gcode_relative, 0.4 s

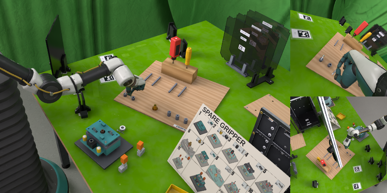R 617 -278 86, 4 8 -100, 93 37 7, 0, tips 18 36 106, 19 53 108, 6 44 66, -10 42 58, -21 41 53. Base. Camera -92 -1220 1088, 48 58 -66, 78 -62 3

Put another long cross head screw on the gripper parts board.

G91 G1 X23.4 Y19.3 Z-22.0 A0.1 B0.1 C-3.7 S0.0
